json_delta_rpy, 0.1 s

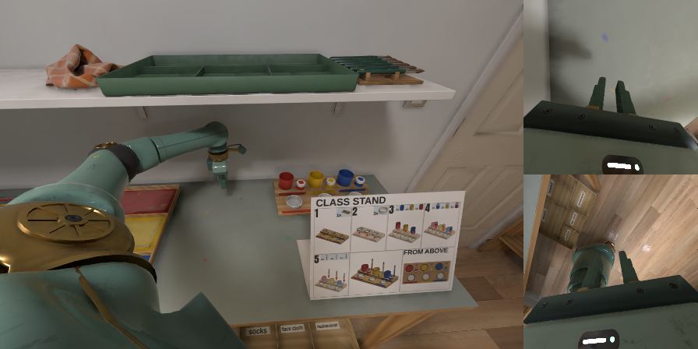R 362 -271 142, 5 0 -100, 0 -100 0, 30. L 445 543 125, -1 0 -100, -64 -77 1, 20. Base. Head 41 39. Camera 117 57 629, 58 51 -63, 66 -75 0

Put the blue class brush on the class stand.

{"base": {"forward": -14.5, "left": 16.0, "turn_left": 0.0}}
